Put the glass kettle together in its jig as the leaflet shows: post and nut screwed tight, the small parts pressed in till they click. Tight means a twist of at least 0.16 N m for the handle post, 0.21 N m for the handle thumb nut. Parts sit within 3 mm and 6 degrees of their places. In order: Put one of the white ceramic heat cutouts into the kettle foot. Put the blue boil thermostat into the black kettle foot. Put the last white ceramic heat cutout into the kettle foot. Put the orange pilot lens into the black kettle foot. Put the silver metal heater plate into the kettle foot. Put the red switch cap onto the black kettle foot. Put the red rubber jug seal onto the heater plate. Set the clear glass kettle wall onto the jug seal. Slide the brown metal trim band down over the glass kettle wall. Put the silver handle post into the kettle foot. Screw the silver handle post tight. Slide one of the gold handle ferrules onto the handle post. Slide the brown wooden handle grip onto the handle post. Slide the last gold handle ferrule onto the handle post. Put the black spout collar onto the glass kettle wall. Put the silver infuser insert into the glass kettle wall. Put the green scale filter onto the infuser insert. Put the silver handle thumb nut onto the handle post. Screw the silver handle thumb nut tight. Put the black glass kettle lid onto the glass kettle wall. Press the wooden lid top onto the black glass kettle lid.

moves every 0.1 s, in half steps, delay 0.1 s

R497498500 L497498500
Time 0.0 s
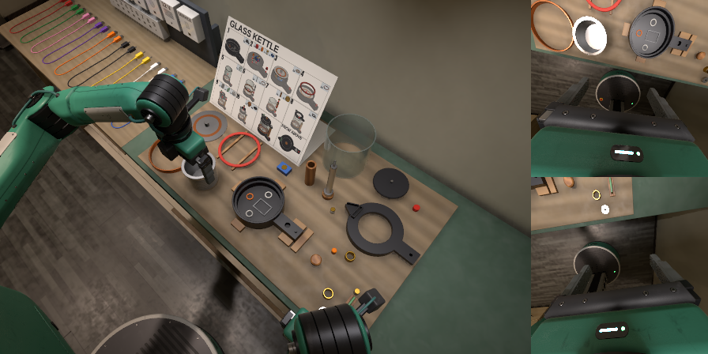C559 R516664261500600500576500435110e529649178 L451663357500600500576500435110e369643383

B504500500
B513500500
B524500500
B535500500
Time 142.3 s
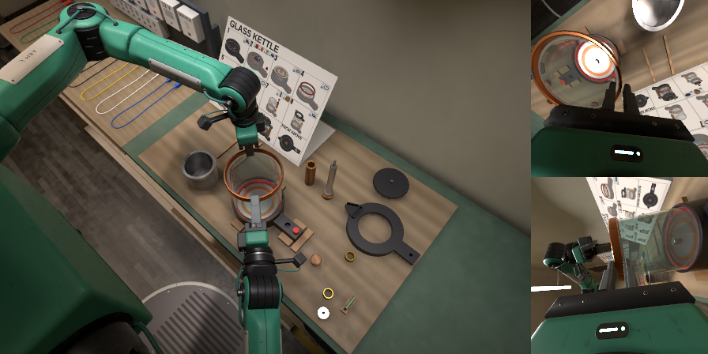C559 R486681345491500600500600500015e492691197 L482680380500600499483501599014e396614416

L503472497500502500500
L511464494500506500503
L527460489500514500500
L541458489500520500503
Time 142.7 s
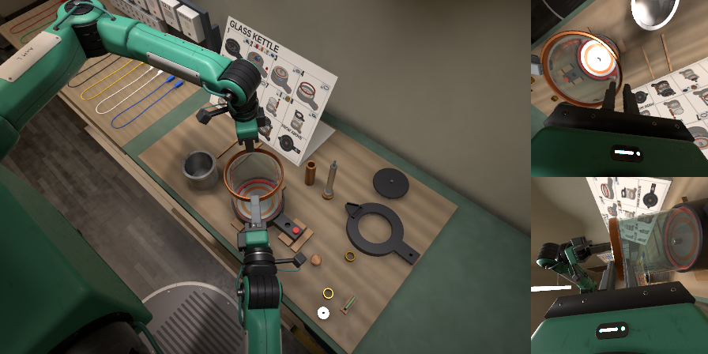C559 R486681345491500600500600499015e492691197 L484674379500600499486501599017e399610415

L556456487501526499500
L568454487501532499503
L570454484500534500500
L574452482500534500503
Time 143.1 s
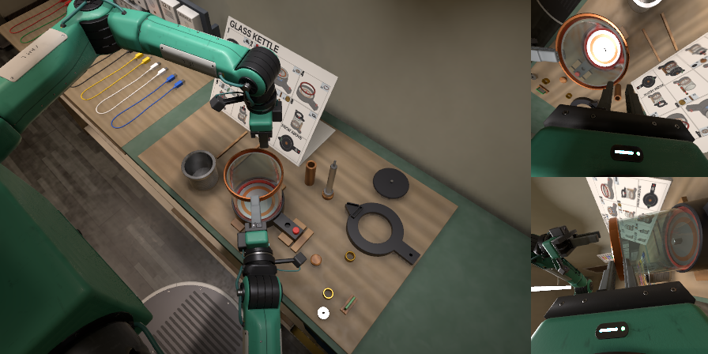C559 R486681345491500600500600500015e491691197 L497665377500600500507500600023e412606410

L574452482500534500500
L576452484501536499503
L575452485501534499500
L575452485501534499504
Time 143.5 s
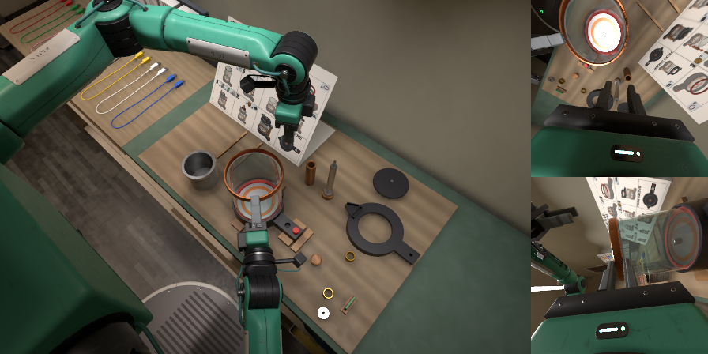C559 R486681345491500600500600500015e491691197 L513655373500600500532501595029e426601400

L572452485499534499500
L569452483499534499500
L560460486501530499500
L549468489501524499503
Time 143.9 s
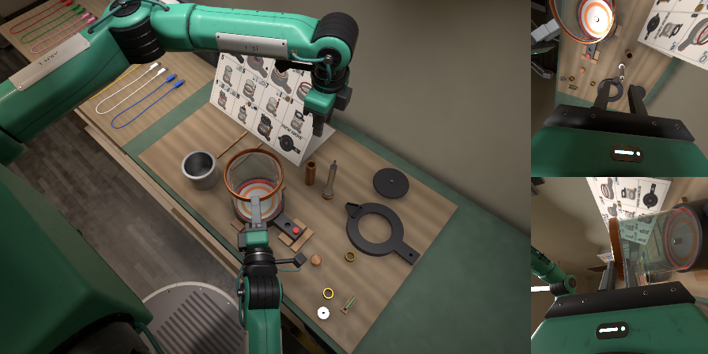C559 R486681345492500600500600500015e491691197 L529646370499600499555502584033e439596388

L534476493501518499500
L518484495501512499500
hold
L500496500
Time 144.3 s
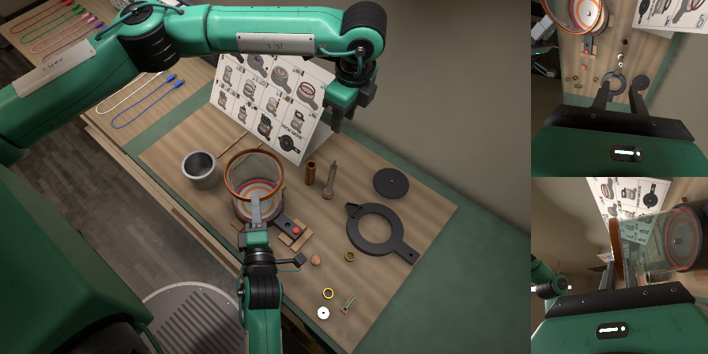C559 R486681345491500600500600500015e491692197 L536641368499600500564501577036e444595382

L497498500
hold
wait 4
R497500500 L496500499
hold
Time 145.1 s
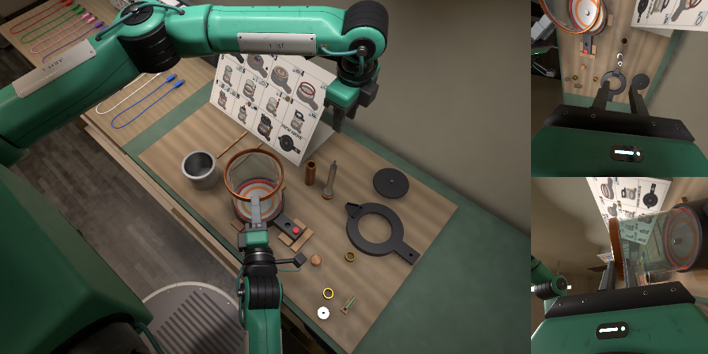C559 R486681345491500600500600500015e492691197 L536642368500600500564500577036e444595382

R497500500 L497502500
R497502500
Re503508503 L496502499e503504497
R497502500 L496502499
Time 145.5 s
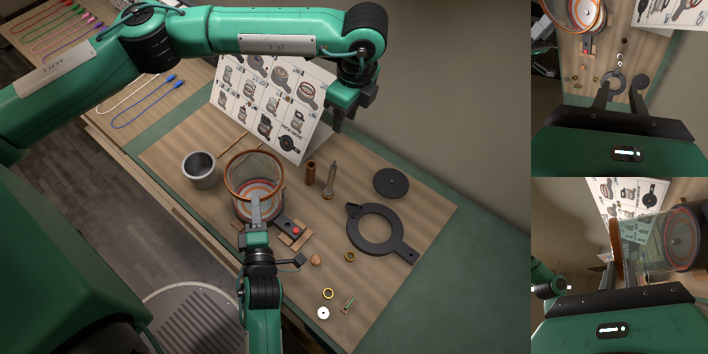C559 R486682345491500600500600500015e492692197 L536642368500600500564500577036e444595382

R497502500 L496502502
R497502500e503506503 L496500502e503506497
R497502500e503508503 L496504499
R497502500e503508503 L496504499
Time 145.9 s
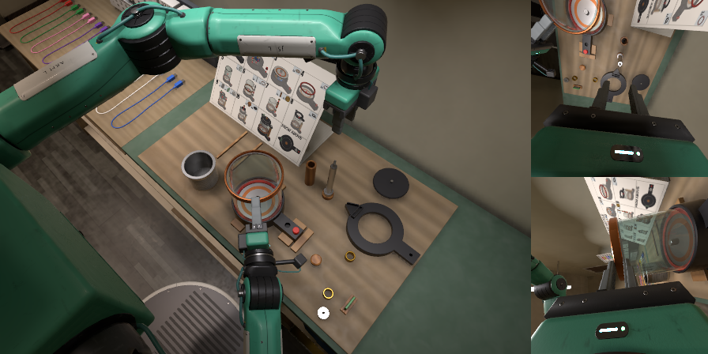C559 R486683345491500600500600500015e491693197 L536643369500600500564500577036e444596382

R497502500501500499500e506506503 L497504500
R496506499e506506503 L497504500
R496506502e503506503 L496504499
R497504500e503508503 L496504499
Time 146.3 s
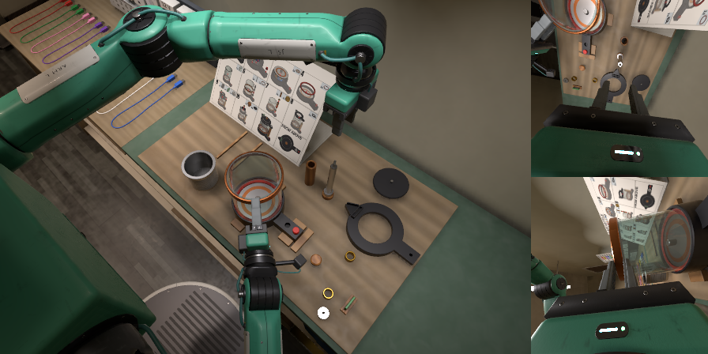C559 R486684345491500600500600500015e492695197 L536645368500600500564500577036e444597382

R497504500e503508503 L497506500
R497506500e503508503 L497506500
R497506500e506508503 L497506500
R497508500e504510504 L494506500
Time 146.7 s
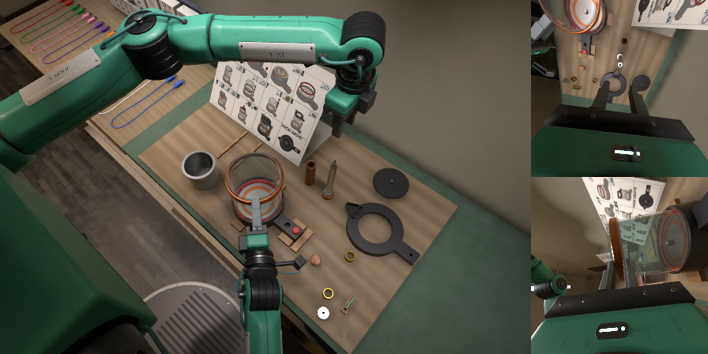C559 R486686345491500600500600500015e492696197 L536646368500600500564500577036e444599382

R497506500e503510503 L494506500
R497506500e503508503 L496506499
R497508500e503510503 L497508500
R497508500e504510504 L497508500
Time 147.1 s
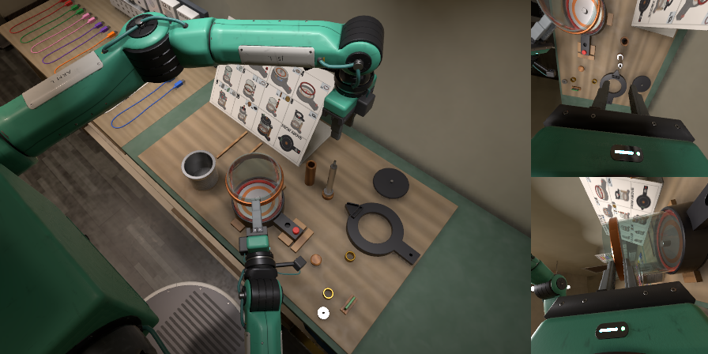C559 R486688345491500600500600500015e492698197 L536648369500600500564500577036e444601382

R497508500e503510503 L497508500
R497508500e503510503 L496508499
R497508500e503510503 L496508499
R497508500e504510504 L496508499
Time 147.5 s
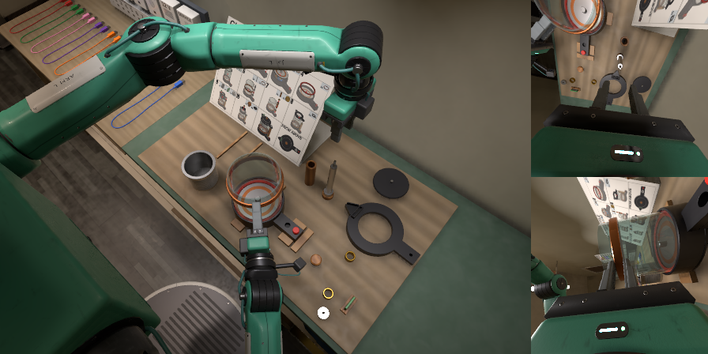C559 R486690345491500600500600500015e491701197 L536651368500600500564500577036e444603382

R497508500e504510504 L497508500
R497508500e504512504 L497508500
R497510500e503512503 L497508500
R497508500e503512503 L496508499
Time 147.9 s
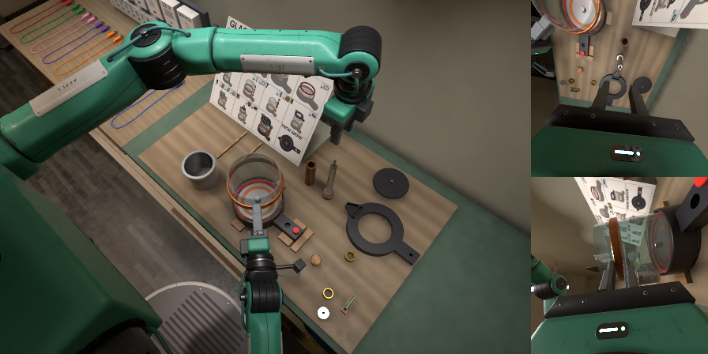C559 R486692345491500600500600500015e492703197 L536653369500600500564500577036e444606382

R497508500e503510503 L496508499
R497508500e504510504 L497510500
R497510500e506510503 L497510500
R497510500e503512503 L496510499
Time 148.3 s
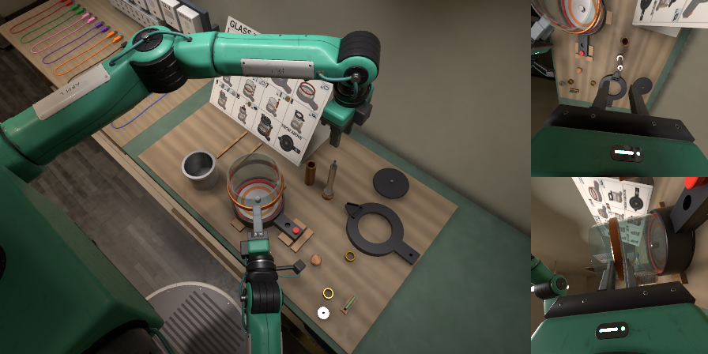C559 R486695345491500600500600500015e492705197 L536655368500600500564500577036e444608382

R497510500e503512503 L496508499
R497508500e503512503 L496508502
R497508500e503512503 L497508500
R497508500e503510503 L497508500
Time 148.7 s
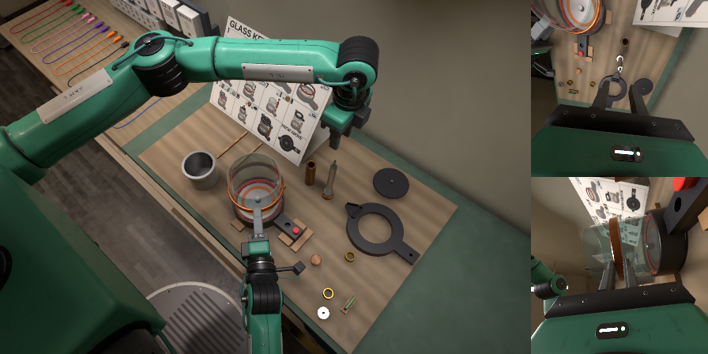C559 R486697345491500600500600500015e492708197 L536658369500600500564500577036e444610382

R497510500e503510503 L496508499
R497510500e504512504 L496510499
R497508500e506512503 L496510499
R497508500e503510503 L497508500
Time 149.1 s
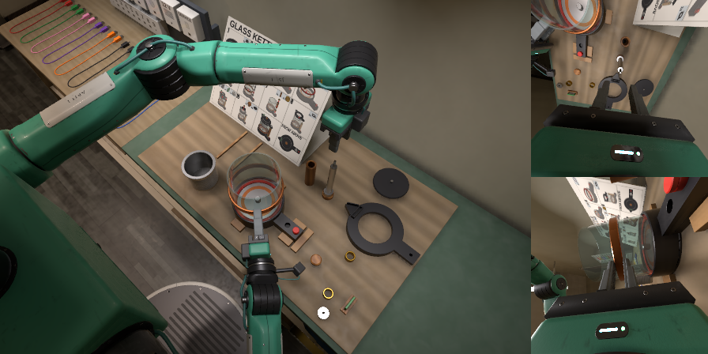C559 R486700345491500600500600500015e492710197 L536660368500600500564500577036e444613382

R497508500e503510503 L497508500
R497508500e503510503 L497508500
R497508500e503510503 L497508500
R497508500e503510503 L496508499
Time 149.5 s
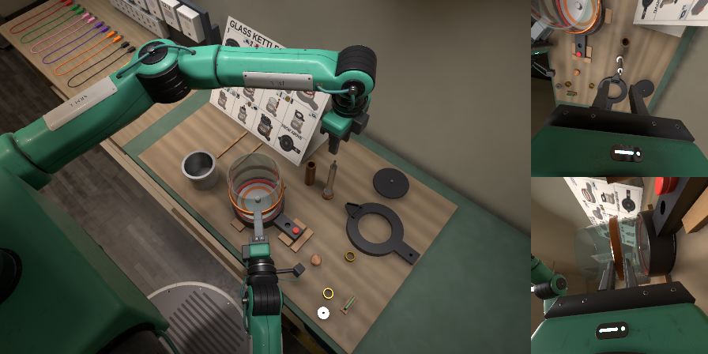C559 R486702345491500600500600500015e492712197 L536662369500600500564500577036e444615382

R497508500e504510501 L496508499
R497506500e506510503 L497506500
R497506500e504508501 L497506500
R497508500e503508503 L496506499
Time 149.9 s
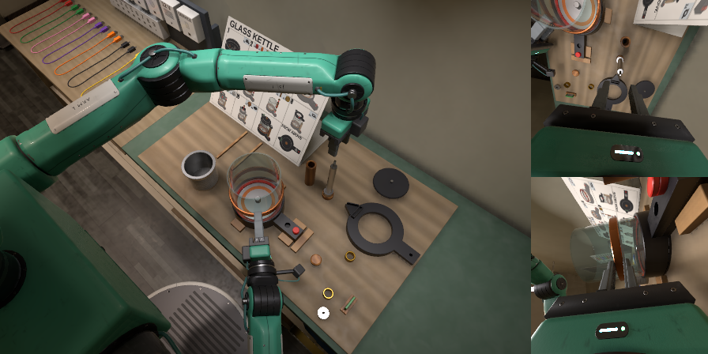C559 R486704345491500600500600500015e492714197 L536664368500600500564500577036e444617382

R497508500e503508503 L494506500
R497506500e503508503 L496506502
R497504500e503508503 L497506500
R497504500e503508503 L499506499
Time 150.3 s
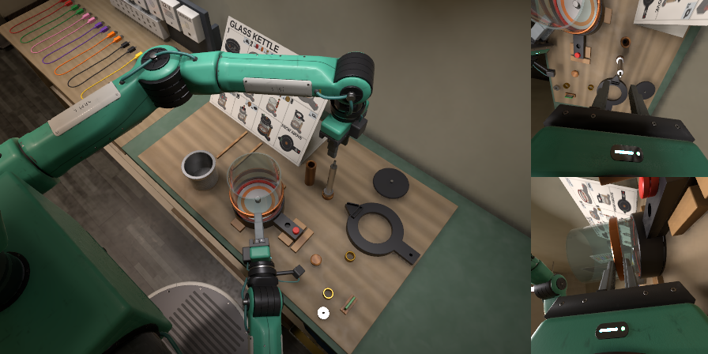C559 R486705345491500600500600500015e492716197 L536666369500600500564500577036e444619382

R497506500e503508503 L496506499
R497506500e503506503 L496504499
R497504500e504506501 L497504500
R497504500e503506503 L497504500
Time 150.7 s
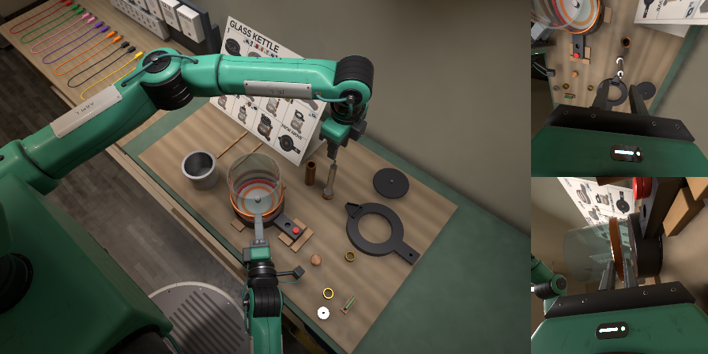C559 R486707345491500600500600500015e492717197 L536667368500600500564500577036e444620382

R497502500e503506503 L497504500
R497502500e504504501 L497502500
R497502500e506504503 L496502499
R497502500e504504501 L496502499
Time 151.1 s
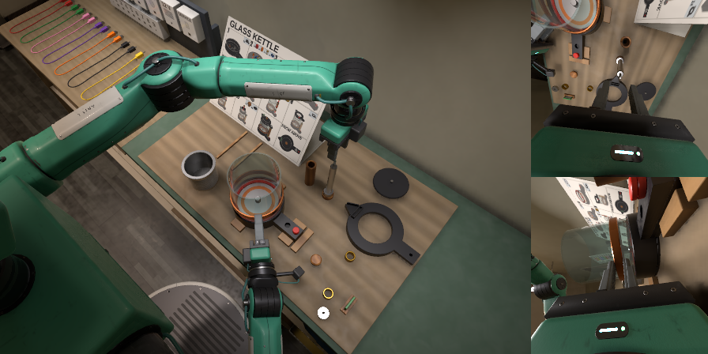C559 R486708345491500600500600500015e492718197 L536668368500600500564500577036e444621382

R497502500e503504503
R497502500e503504503 L497500500
Re503504503 L497502500
R497500500
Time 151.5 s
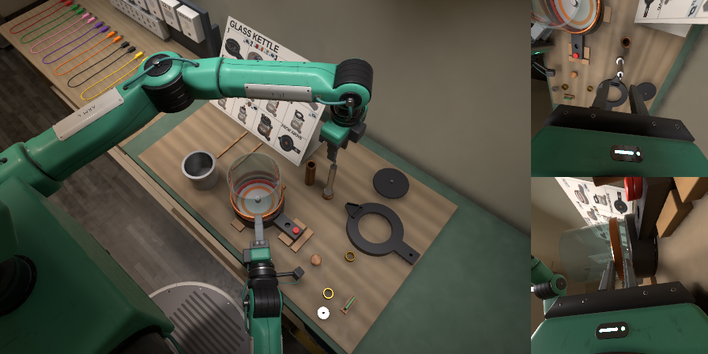C559 R486709345491500600500600500015e492719197 L536669369500600500564500577036e444622382

hold
hold
L496500499
hold
hold
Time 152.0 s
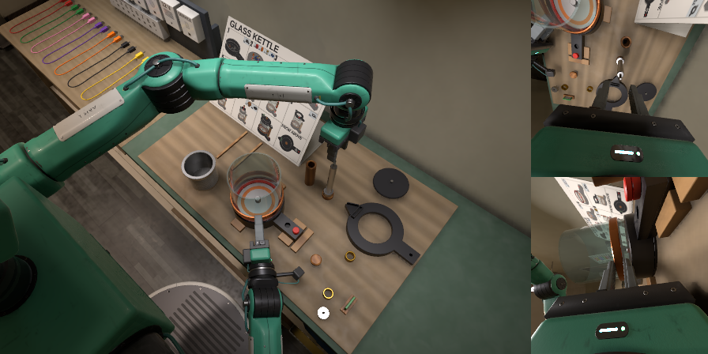C559 R486709345491500600500600500015e492719197 L536670368500600500564500577036e444622382

hold
R497500500500500500514
R499502501500500500504
hold
hold
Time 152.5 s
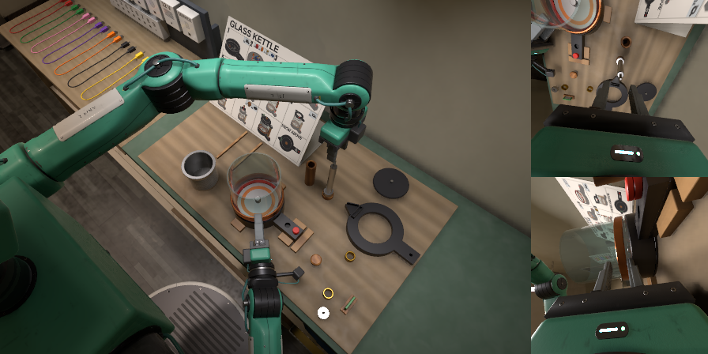C559 R486709345491500600500600500019e492719197 L536669368500600500564500577036e444622382

R499498499
R497498497
R497498494
R497498492
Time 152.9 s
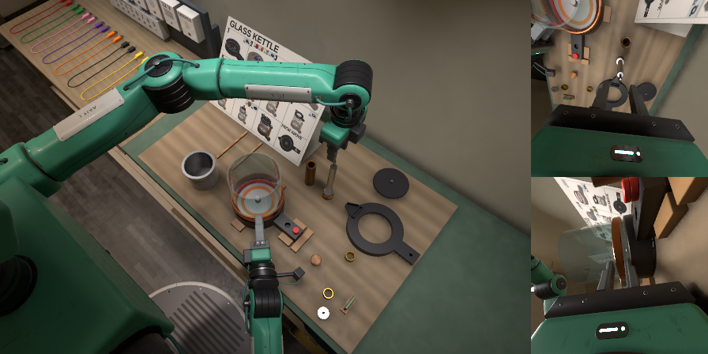C559 R486709345491500600500600500019e492719197 L536670368500600500564500577036e444622382

R498498490
R500498492
R498496490
R497496489
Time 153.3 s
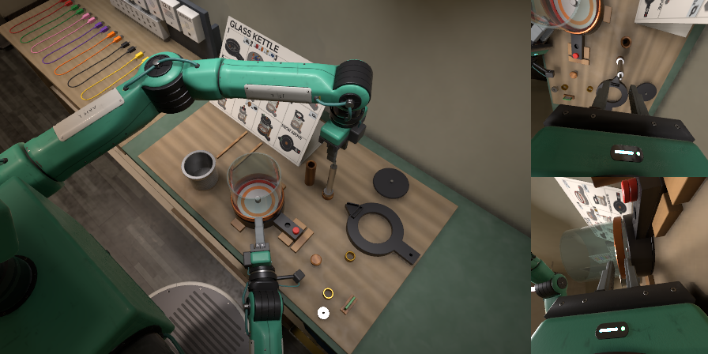C559 R486709343491500600500600500019e493718195 L536670368500600500564500577036e444622382

R498494484
R498492482
R498490482
R498490482
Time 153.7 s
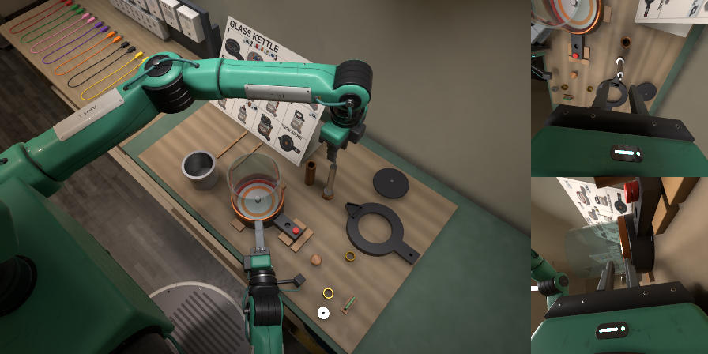C559 R486708339491500600500600500019e493715191 L536670368500600500564500577036e444622382

hold
R497496497
R497498500
hold
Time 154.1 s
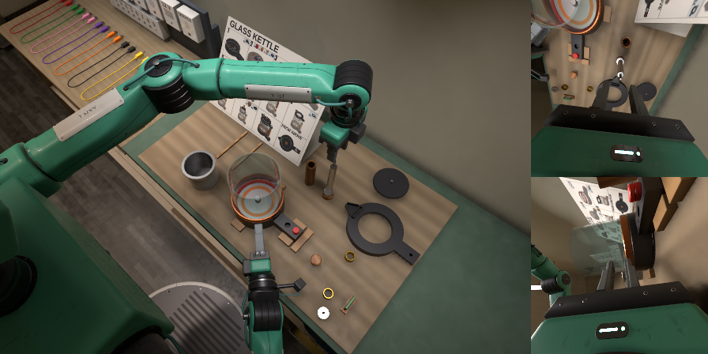C559 R486707338491500600500600500019e493714190 L536670368500600500564500577036e444622382

R499498499
R501494496
R505488491 L497502500500500500503
R514478485 L497508500
R521470478 L496512502500500500493
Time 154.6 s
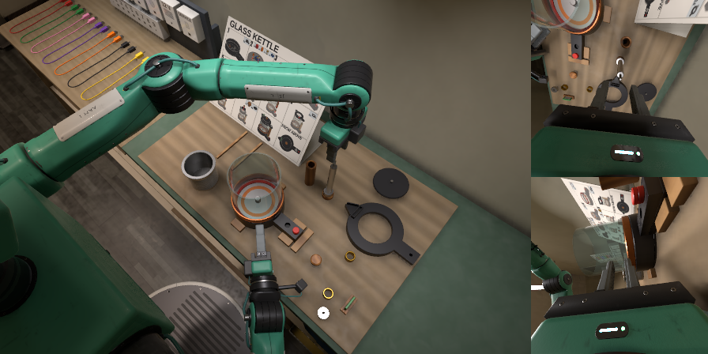C559 R488705336491500600500600500019e495713188 L536671369499600500564501577039e444623382

R528466474497500503500 L496516502
R530468474495500506505 L496520502499500499493
R533476479489500512500 L496522502
R535486486483498515500 L497520503500500500500
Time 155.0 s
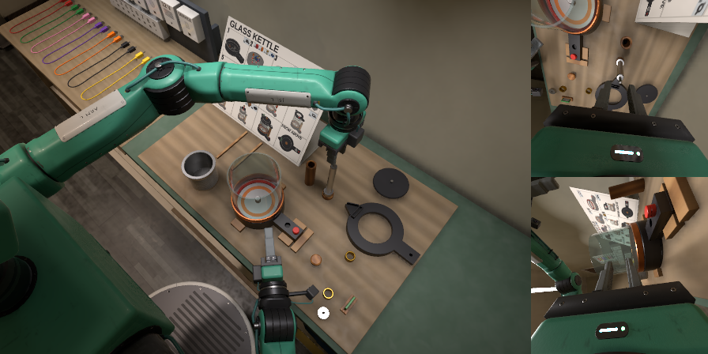C559 R495699330491504600495600495024e501706183 L536675369500600499564501577031e444625383

R537498493479498519500 L497518503
R540504496477500522500 L497520500
R541508497475500523500 L496520499
R540510496472498523503 L496520499500500500503
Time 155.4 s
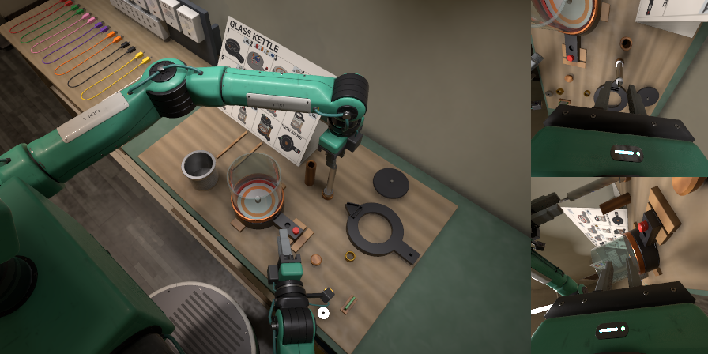C559 R504700329488519597480596479024e509701183 L536680369500600499564501577031e444627383

R540510496472498523500 L497520500
R538508495475498523500 L497520500
R538506495475498523500 L497520500501500499495
R537506493474498522504 L496522499
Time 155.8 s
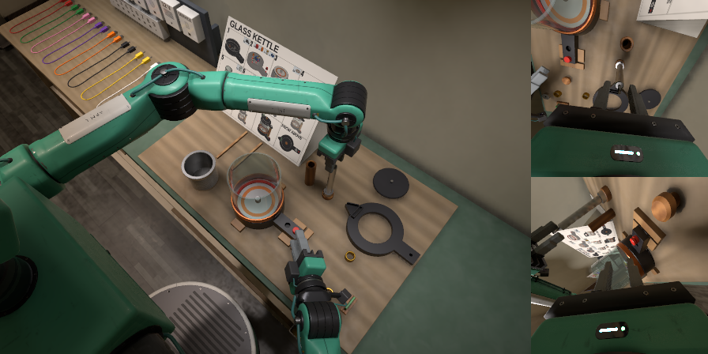C559 R513702328482535592464584460027e521692185 L536684369500600500564500577034e444630383

R537508493474498522500 L496522499
R538508495474500525500 L497520500499500499504
R540506496474500525500 L497518500
R538506495474498522504 L496516499500500500500
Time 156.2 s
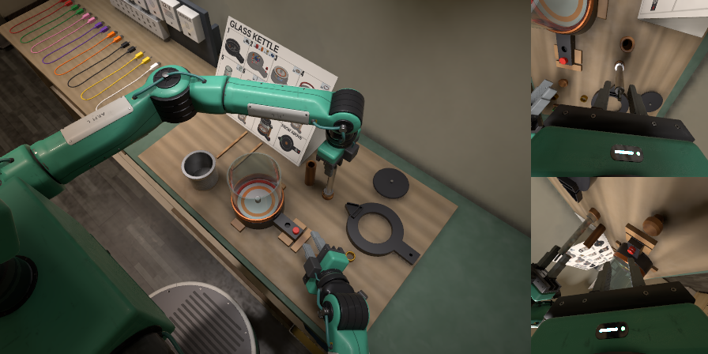C559 R522704327473548584451568445031e530686189 L536689369500600499564500577028e444633384

R537506493474498522500 L496510499
R537504493475498523500
R538504492475498523500 L497500500
R537506493474498522504
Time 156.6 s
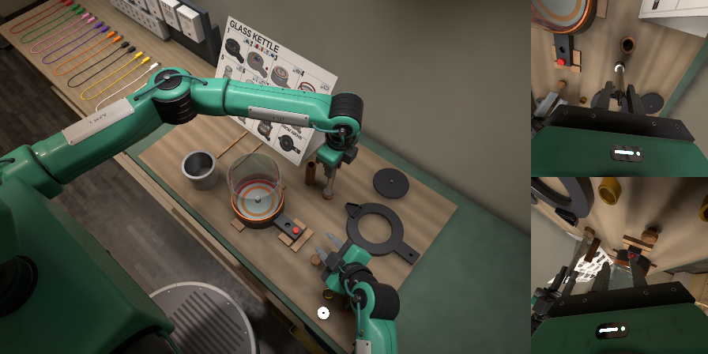C559 R530706326463557573441547434035e535683194 L536691369500600500564500577028e444633384

R535506492472498523500
R535504492474498525500
R535504492475500523500
R534504493474500522504
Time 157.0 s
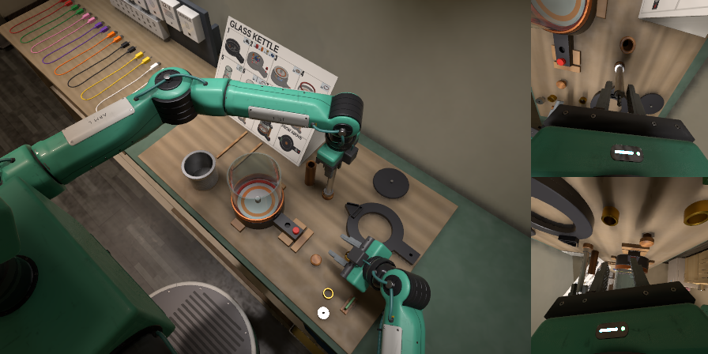C559 R539707324451563561436522426039e540683201 L536691369500600500564500577028e444633384

R531502493476498519500
R527500495481498518500
R518500495486498512500
R510498495490500507500
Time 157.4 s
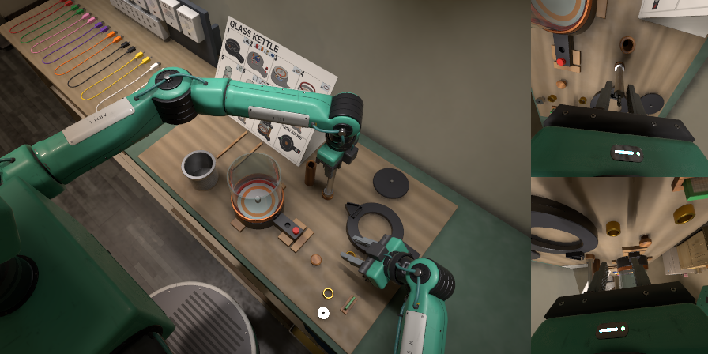C559 R545708323442564551436502424043e543683208 L536691369500600500564500577028e444633384

hold
hold
hold
L497498500500500500472
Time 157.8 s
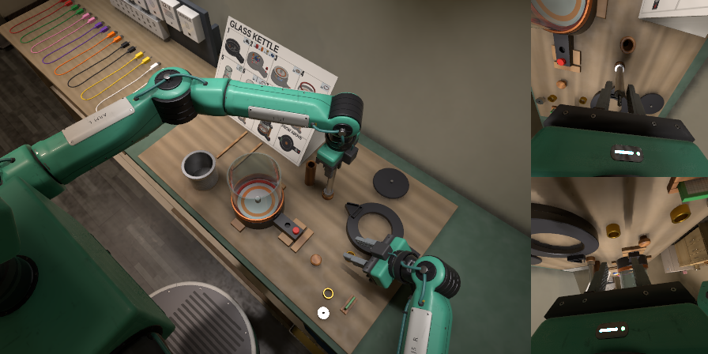C559 R545708323441564550435500424043e543682209 L536691369500600500564500577028e444633384

hold
hold
L496498499
hold
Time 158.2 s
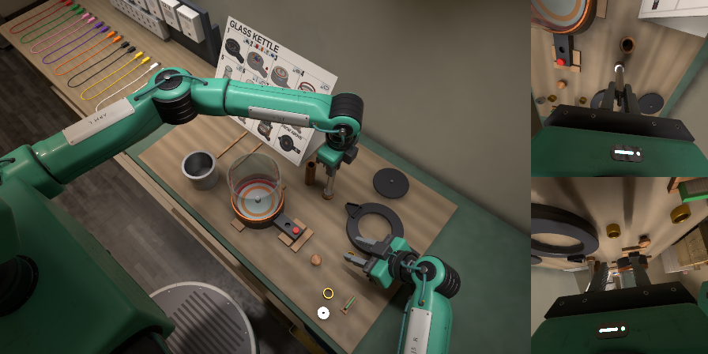C559 R545708323442564550435500424043e543682209 L536691369500600500564500577017e444633384

hold
L496496499
L497492500
L497486500
L499482499
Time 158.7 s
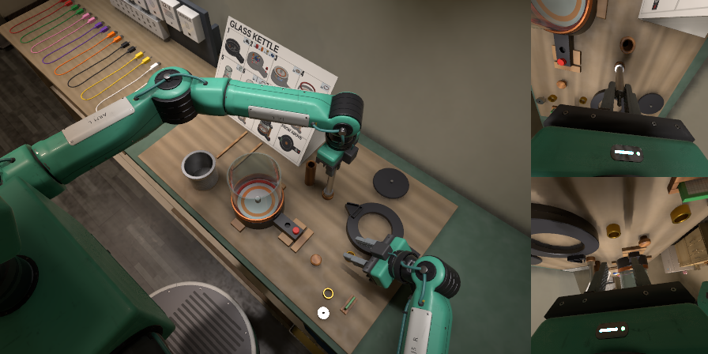C559 R545708323442564550435500424043e543682209 L536690369500600500564500577017e444633384

L499480499
L496476499
L496474499
L496476499
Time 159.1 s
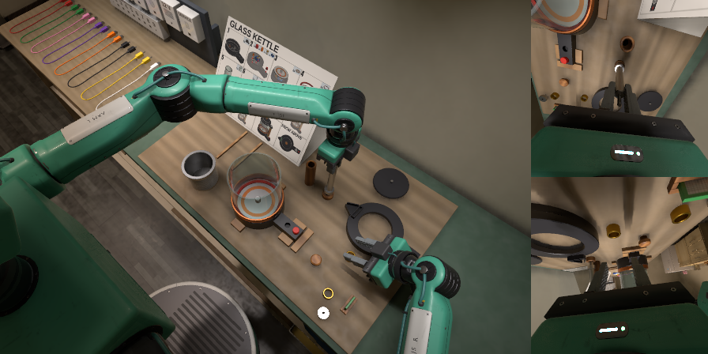C559 R545708323442564550435500424043e543682209 L536686369500600500564500577017e444631384

L488480492
L478482482
L461484471
L448488462
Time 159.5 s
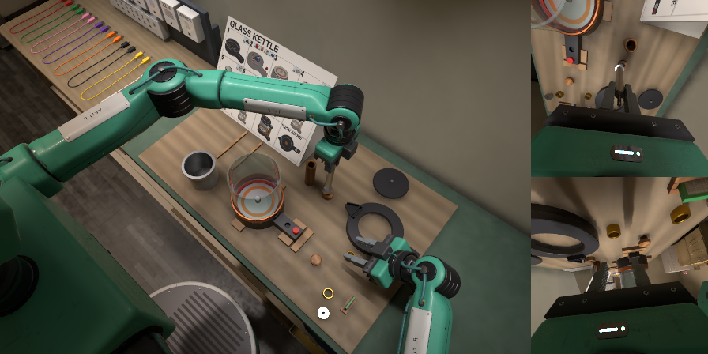C559 R545708323441564550435500424043e543682209 L532682365500600500564500577017e441629387

L438490455
L433490448
L433490445
L436490445
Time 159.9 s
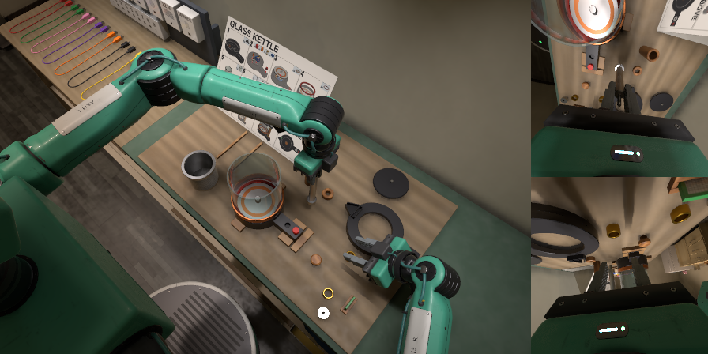C559 R545708323442564550435500424043e543682209 L519681355500600500564500577017e434627394

L443494452
L454496459
L464500466
L472502474
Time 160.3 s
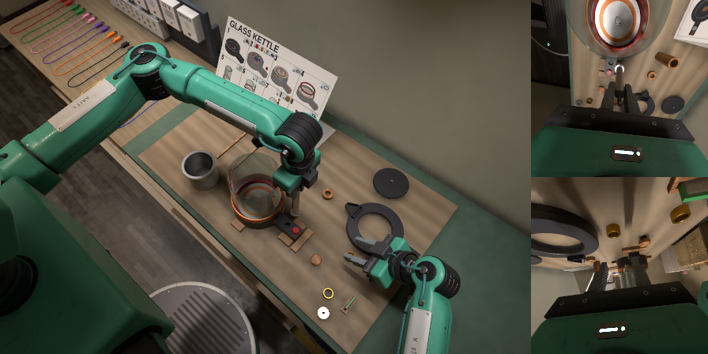C559 R545708323442564550435500424043e543683209 L509680346500600500564500577017e431627397

L478502482
L481502488
L486502492
L491500495
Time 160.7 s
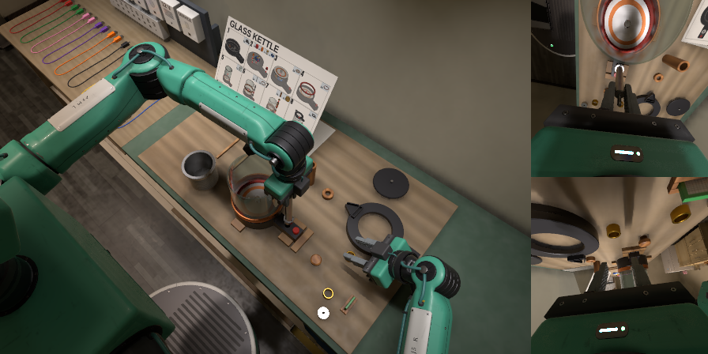C559 R545708323442564550435500424043e543683209 L506681343500600500564500577017e430627397

L494498497
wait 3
L496498499
L497500497
L497502497
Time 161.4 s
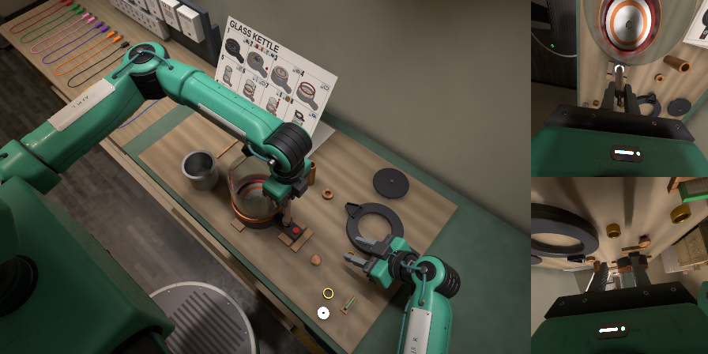C559 R545708323442564550435500424043e543682209 L506682343500600500564500577017e430627397

L497502500
L497502500
L496502499
L496502499
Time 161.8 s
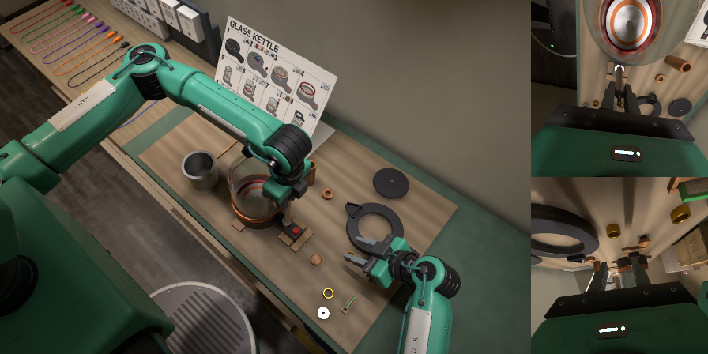C559 R545708323442564550435500424043e543682209 L506683343500600500564500577017e430628397

hold
L497502500
L497502500
L497502500
